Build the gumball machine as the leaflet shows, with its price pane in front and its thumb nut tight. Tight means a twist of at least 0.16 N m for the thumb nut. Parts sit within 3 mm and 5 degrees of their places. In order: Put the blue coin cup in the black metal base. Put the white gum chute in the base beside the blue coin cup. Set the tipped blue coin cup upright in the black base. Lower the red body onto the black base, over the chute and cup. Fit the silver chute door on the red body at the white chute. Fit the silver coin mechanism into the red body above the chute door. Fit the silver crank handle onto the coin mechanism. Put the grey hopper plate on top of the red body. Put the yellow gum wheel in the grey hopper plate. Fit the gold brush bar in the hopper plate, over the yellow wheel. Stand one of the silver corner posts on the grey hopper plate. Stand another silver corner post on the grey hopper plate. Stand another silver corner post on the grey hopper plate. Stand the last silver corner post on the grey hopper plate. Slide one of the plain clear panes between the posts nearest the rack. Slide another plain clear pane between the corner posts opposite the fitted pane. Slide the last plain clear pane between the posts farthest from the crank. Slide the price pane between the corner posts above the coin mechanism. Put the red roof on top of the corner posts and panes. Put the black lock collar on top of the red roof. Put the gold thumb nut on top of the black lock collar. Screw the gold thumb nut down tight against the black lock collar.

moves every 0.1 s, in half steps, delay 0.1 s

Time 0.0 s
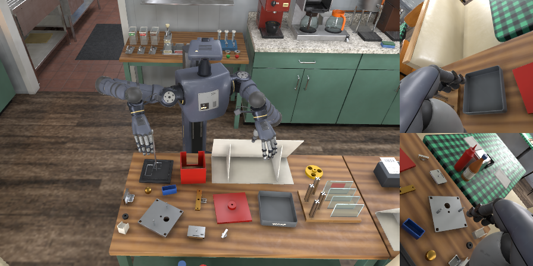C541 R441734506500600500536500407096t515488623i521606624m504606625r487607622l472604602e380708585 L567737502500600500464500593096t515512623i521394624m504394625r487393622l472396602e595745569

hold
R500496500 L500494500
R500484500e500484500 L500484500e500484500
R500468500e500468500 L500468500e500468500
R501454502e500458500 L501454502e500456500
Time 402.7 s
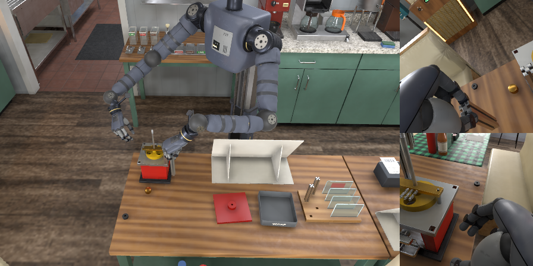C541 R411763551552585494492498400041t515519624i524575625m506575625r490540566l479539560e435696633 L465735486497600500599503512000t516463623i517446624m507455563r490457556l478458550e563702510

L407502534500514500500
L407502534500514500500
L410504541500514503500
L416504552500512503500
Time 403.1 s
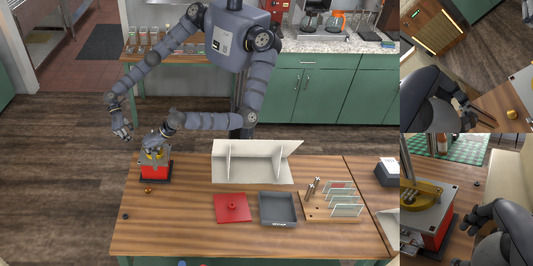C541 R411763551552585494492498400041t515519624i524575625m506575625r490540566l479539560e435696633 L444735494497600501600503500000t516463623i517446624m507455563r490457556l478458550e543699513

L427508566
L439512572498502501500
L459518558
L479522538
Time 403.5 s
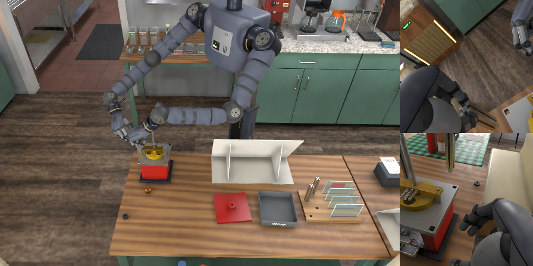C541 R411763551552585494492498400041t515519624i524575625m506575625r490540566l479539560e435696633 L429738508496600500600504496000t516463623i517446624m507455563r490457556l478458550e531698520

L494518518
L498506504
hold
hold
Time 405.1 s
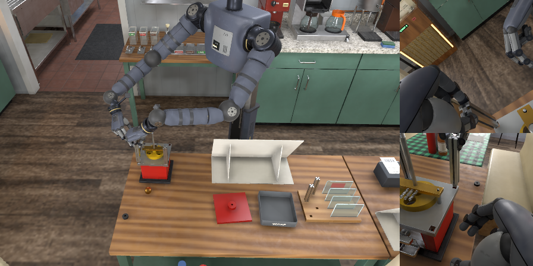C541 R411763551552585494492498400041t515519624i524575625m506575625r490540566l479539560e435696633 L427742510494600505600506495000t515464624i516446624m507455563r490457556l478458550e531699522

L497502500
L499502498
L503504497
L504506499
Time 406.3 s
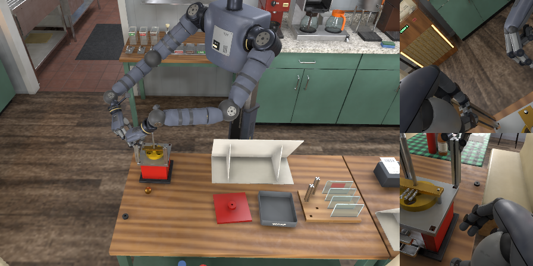C541 R411763551552585494492497400041t515519624i524575625m506575625r490540566l479539560e435696633 L427743510494600505600507495000t516464624i516446625m507455563r490457556l478458550e531699522

L501498502
L501498502500500497500t501483494i503517493
Lt501490497i502511496
Lt500492498i501509497
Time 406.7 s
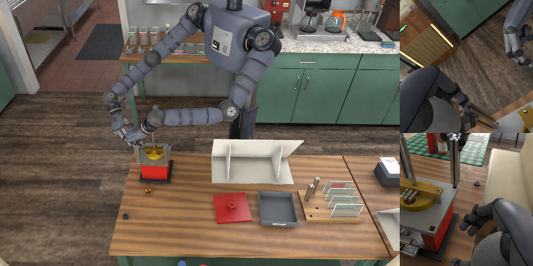C541 R411763551552585494492498400041t515519624i524575625m506575625r490540566l479539560e435696633 L427743510495600505600505495000t516464624i516446625m507455563r490457556l478458550e530699522

L501498502
hold
L500498500t501491497
hold
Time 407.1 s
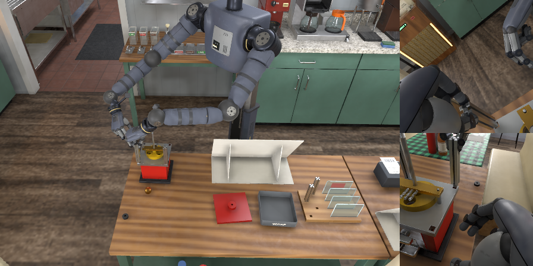C541 R411763551552585494492498400041t515519624i524575625m506575625r490540566l479539560e435696633 L427742510495600505600505495000t515464624i516446625m507455563r490457556l478458550e530699522

hold
L498500501502496496500
L497500500502494493500
hold
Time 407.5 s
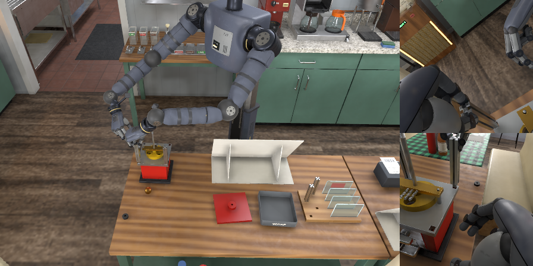C541 R411763551552585494492498400041t515519624i524575625m506575625r490540566l479539560e435696633 L427742510498600506600502498000t515464624i516446625m507455563r490457556l478458550e529698522

L500502500
L500504503
L501506502
hold
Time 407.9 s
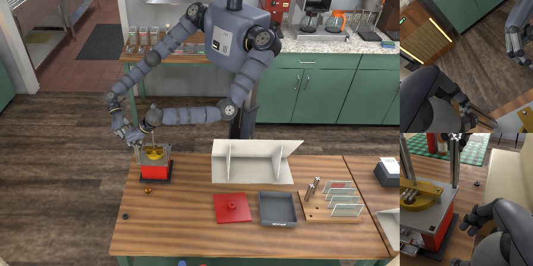C541 R411763551552585494492497400041t515519624i524575625m506575625r490540566l479539560e435696633 L426743511498600506600502498000t515464624i516446625m507455563r490457556l478458550e529698522

Lt501489497i502511496
L500506500t502487496i503513495
Lt502485495i503515494
Lt502482493i503518491
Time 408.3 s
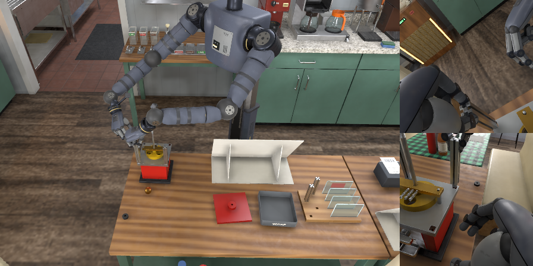C541 R411763551552585494492497400041t515519624i524575625m506575625r490540566l479539560e435696633 L426743511498600506600502498000t516464624i518447625m507455563r490457556l478458550e529698522

L502502499502500499500t502480492i502520490
L502500499
hold
L502498499503500500500
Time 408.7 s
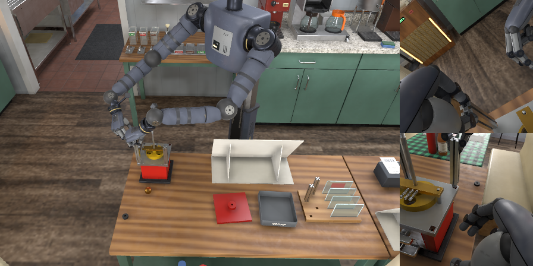C541 R411763551552585494492498400041t515519624i524575625m506575625r490540566l479539560e435696633 L426743510498600507600502498000t516464624i517446625m507455563r490457556l478458550e529698522

hold
hold
L500500500
L500502500
L500504500
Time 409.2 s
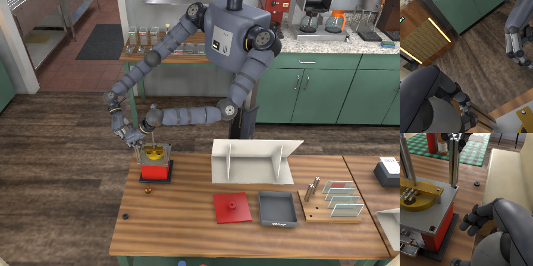C541 R411763551552585494492497400041t515519624i524575625m506575625r490540566l479539560e435696633 L427743510498600508600502498000t516463624i517446625m507455563r490457556l478458550e529698522

L500506500
L502508499
hold
hold
L502504499504498499500
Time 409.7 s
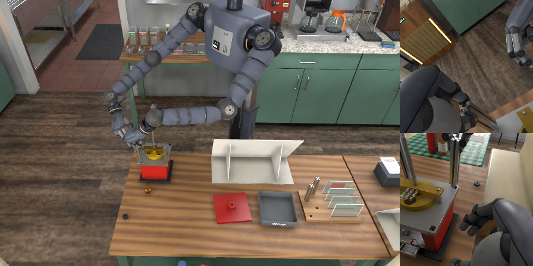C541 R411763551552585494492497400041t515519624i524575625m506575625r490540566l479539560e435696633 L426743510498600508600503498000t516463624i517446625m507455563r490457556l478458550e528698522

L502502496507496499500t503481493
L502502493508496501500
L501500492508496501500
L498500494
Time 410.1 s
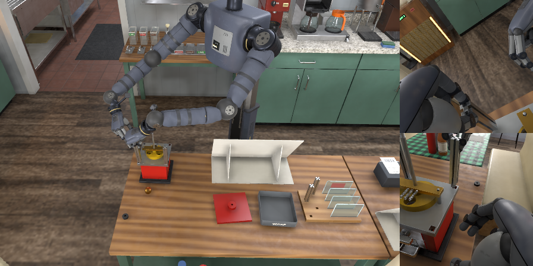C541 R411763551552585494492498400041t515519624i524575625m506575625r490540566l479539560e435696633 L427743509497599514600503501000t516463624i517447625m507455563r490457556l478458550e528697522

L496500498502500499500t503484494i502517492
L496500498t503490497i501511496
L496500498t502492498i499509497
L495500497i498510496
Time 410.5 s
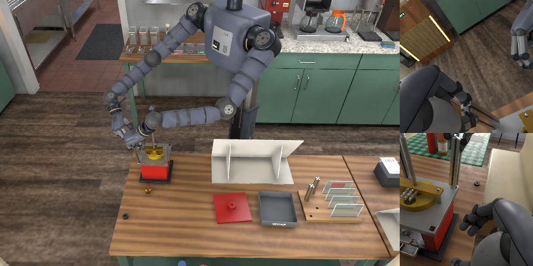C541 R411763551552585494492497400041t515519624i524575625m506575625r490540566l479539560e435696633 L426743509498599514600502501000t516464624i518446625m507455563r490457556l478458550e527696522

Li500509496
L497500497
L497502500498500501500
L501502504495500504500
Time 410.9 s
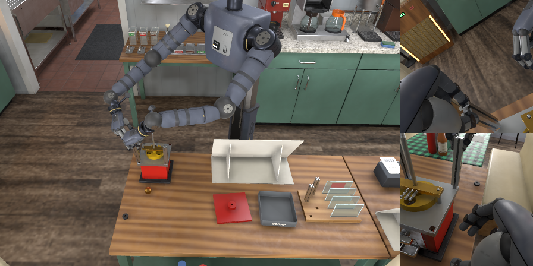C541 R411763551552585494492498400041t515519624i524575625m506575625r490540566l479539560e435696633 L425743508497599514600502501000t516464624i516446625m507455563r490457556l478458550e526696522

L508504509494500505500
L510506510492500506500t502491497i502510496e525516496
L510508510494500505500t502488496i502512495
L508508507497500503500t502486495i502514494
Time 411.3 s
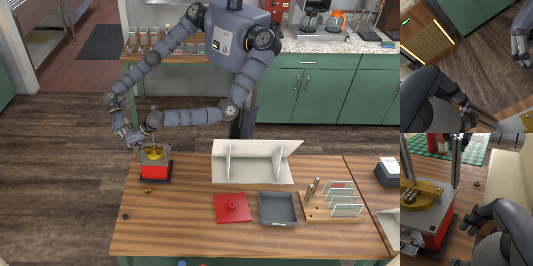C541 R412763551552585494492497400041t515519624i524575625m506575625r490540566l479539560e435696633 L426743510493599509600507501000t517464624i517446625m507455563r490457556l478458550e531699521

Lt502485494i503516493
Lt502483494i503518492
Lt503481493i504520491
Lt502481493i502521490
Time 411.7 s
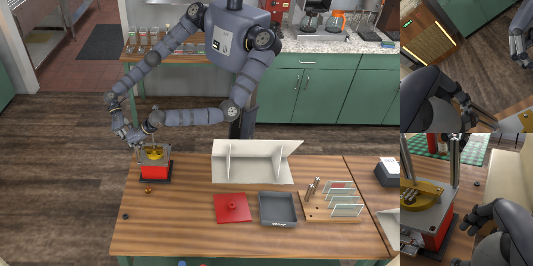C541 R411763551552585494492497400041t515519624i524575625m506575625r490540566l479539560e435696633 L427743510493599509600507501000t517463624i521447625m507455563r490457556l478458550e531699521

L501502502
L501496502499502498500
L500492500493508498500
L499490498490514498500t502487496i502514494
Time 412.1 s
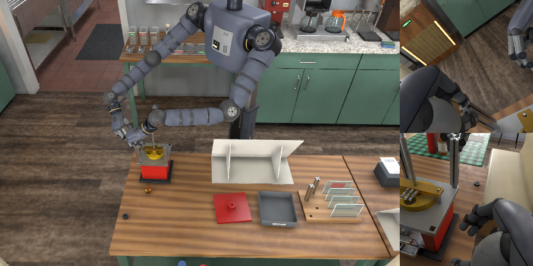C541 R411763551552585494492498400041t515519624i524575625m506575625r490540566l479539560e435696633 L427742510494600507600506498000t517463624i516446625m507455563r490457556l478458550e531699521

L500494500494512499500t501493498i501509497
hold
hold
hold
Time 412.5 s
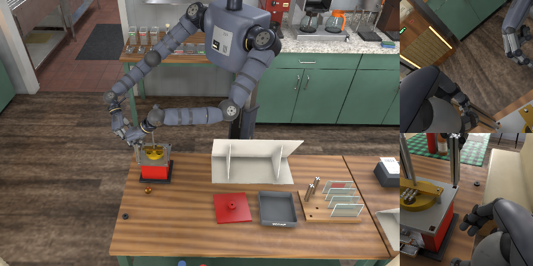C541 R411763551552585494492497400041t515519624i524575625m506575625r490540566l479539560e435696633 L427742510495600504600506493000t516464624i516446625m507455563r490457556l478458550e531698520

L500502500502500499500
L500504500504500499500
L500504500
L500502500503500500500
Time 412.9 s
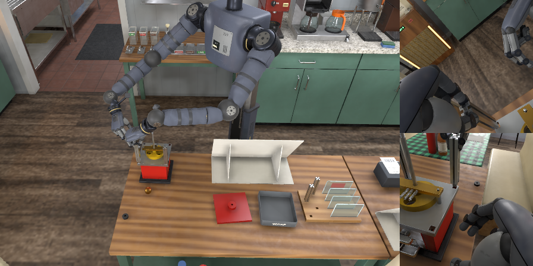C541 R411763551552585494492498400041t515519624i524575625m506575625r490540566l479539560e435696633 L427742510495600506600505493000t516464624i516446625m507455563r490457556l478458550e530698521

hold
L500500500
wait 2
L501500502
L500500503
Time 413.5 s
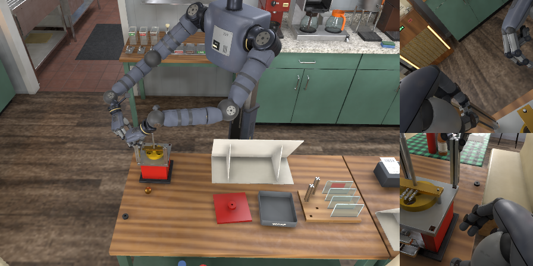C541 R411763551552585494492498400041t515519624i524575625m506575625r490540566l479539560e435696633 L427743510495600507600506493000t516464624i516446625m507455563r490457556l478458550e530698521

L500502503
hold
L501502502
L501502502
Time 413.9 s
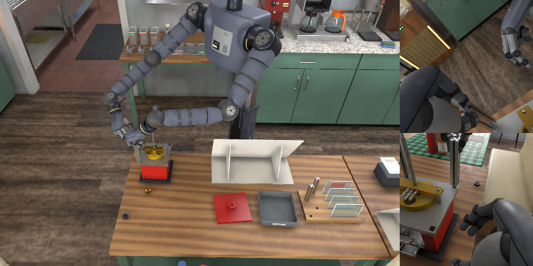C541 R411763551552585494492498400041t515519624i524575625m506575625r490540566l479539560e435696633 L427743511495600507600505493000t516464624i516446625m507455563r490457556l478458550e530698521

hold
hold
L500502500
L501506502
L501510502
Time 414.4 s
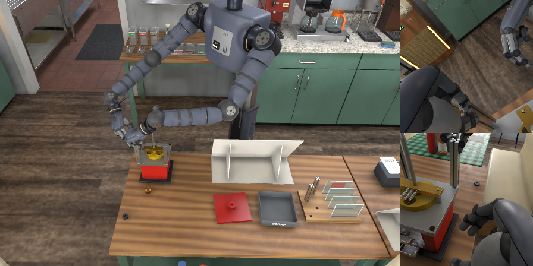C541 R411763551552585494492498400041t515519624i524575625m506575625r490540566l479539560e435696633 L427744511495600507600506493000t516464624i516446625m507455563r490457556l478458550e530698521

L501512502
L500510500
L500506500
L500504500
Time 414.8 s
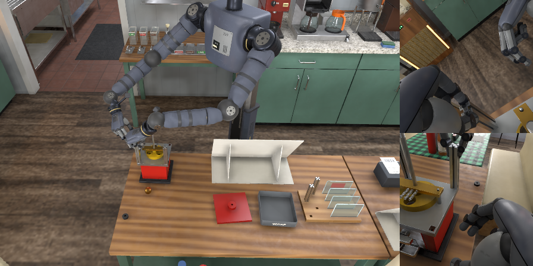C541 R411763551552585494492498400041t515519624i524575625m506575625r490540566l479539560e435696633 L427746511495600507600506493000t516464624i516446625m507455563r490457556l478458550e530698522

hold
Lt501491497i502511496
Lt500489497i502513495
Lt501491497i502510496
Lt500497499i500503499
Lt500501500i500499500
